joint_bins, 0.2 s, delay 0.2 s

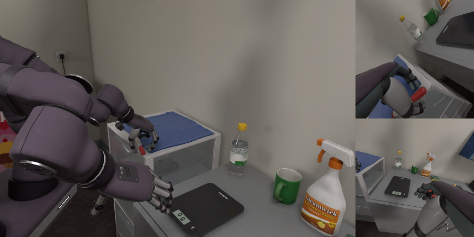R joints -47 9 -44 95 24 55 -32, 539 -161 142, -17 30 -94, 87 50 1, 114, tips 15 -24 137, 21 109 141, 4 109 141, -13 110 136, -28 111 118. L joints 78 -40 79 142 -21 19 47, 428 284 18, -9 15 -98, -87 -49 0, 34, tips 15 -18 140, 24 -66 141, 6 -67 140, -9 -32 70, -22 -32 63. Torso joints 383. Camera 705 -570 509, -15 91 -38, 99 17 2

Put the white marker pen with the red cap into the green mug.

128 128 128 128 128 128 128 255 128 128 128 128 128 128 128 128 128 128 128 128 128 128 128 128 128 128 128 128 128 128 58 128 125 128 128 132 128 128 131 129 128 128 128 128 128 128 128
